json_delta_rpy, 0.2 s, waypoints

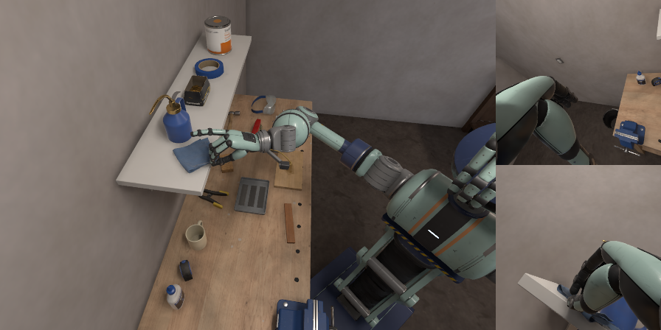R 568 -490 571, 77 -33 -55, 51 -21 83, 0, tips 16 34 125, 21 47 121, 5 42 113, -16 134 108. L 313 -32 790, 0 0 -100, -100 0 0, 96, tips 15 12 123, 21 -106 124, 4 -106 125, -13 -107 122. Camera 784 -28 1144, -38 -52 -76, -81 59 0

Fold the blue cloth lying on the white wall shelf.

{"right": {"position": {"x": -0.1, "y": -0.1, "z": -0.1}, "rotation": {"roll": -0.1, "pitch": 0.4, "yaw": 0.3}, "thumb": {"thumb_x": -0.1, "thumb_y": 3.2, "thumb_z": -0.7}, "index": {"index_x": -0.2, "index_y": -1.7, "index_z": -0.7}, "middle": {"middle_x": 0.0, "middle_y": -4.0, "middle_z": -5.0}, "ring": {"ring_x": 0.1, "ring_y": -0.6, "ring_z": 0.2}}, "left": {"position": {"x": -0.1, "y": -0.4, "z": -0.8}, "rotation": {"roll": 0.0, "pitch": -0.1, "yaw": 0.0}}}
